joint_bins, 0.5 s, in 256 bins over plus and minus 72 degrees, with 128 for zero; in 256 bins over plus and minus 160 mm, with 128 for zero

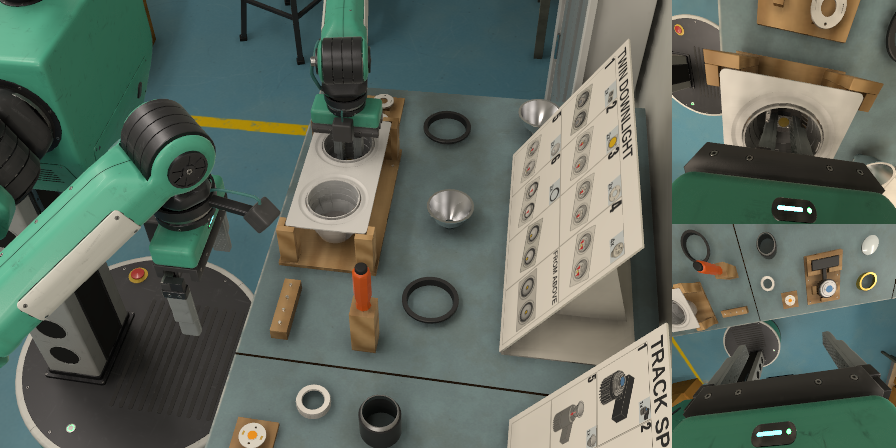R joints 115 75 -83 115 -69 115 -135, 432 -407 1119, 0 0 -100, 0 -100 0, 110. L joints 76 33 -82 114 -101 95 -10, 491 87 851, 0 0 -100, 100 0 0, 18. Torso joints 553. Base. Camera 738 -957 1868, -18 65 -74, 98 19 -6

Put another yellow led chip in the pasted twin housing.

128 128 128 128 128 128 128 255 127 128 127 128 126 127 128 37 128 128 128 128
